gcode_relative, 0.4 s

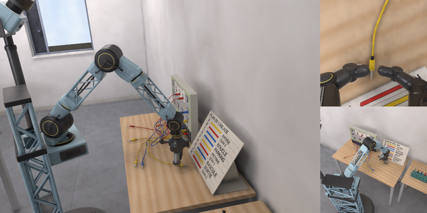R 616 -367 35, 11 11 -99, 72 67 15, 15, tips 0 -20 158, 30 124 157, 0 18 160, -30 125 157. Base. Camera -82 -1439 888, 45 81 -37, 86 -51 -7

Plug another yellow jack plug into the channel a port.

G91 G1 X-0.4 Y1.4 Z-23.2 A0.1 B0.1 C-0.2 S7.8
M100 (thumb) 0.0 4.9 0.0
M100 (middle) 0.0 -5.2 0.5
